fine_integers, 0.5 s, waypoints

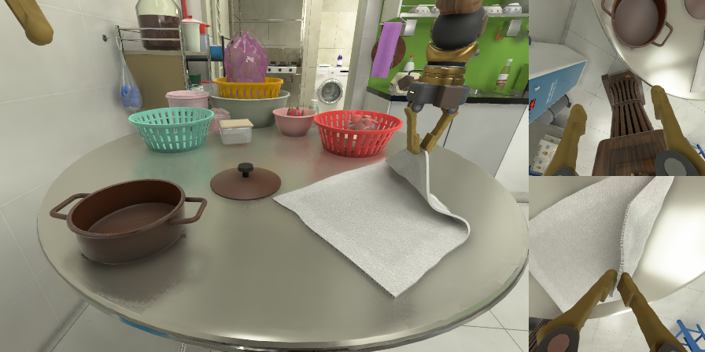R 318 -610 857, 1 2 -100, -68 -73 -2, 3. L 430 -13 1037, 0 0 -100, 0 -100 0, 100. Camera 158 -60 1018, 68 -59 -43, -65 -76 1
31840,-61033,85692,-29044,11439,-119,327,43002,-1268,103663,-31375,7,29,10000

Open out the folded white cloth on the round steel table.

22839,-70142,84775,-28153,13929,5,75,43002,-1302,103644,-31384,8,-1,10000
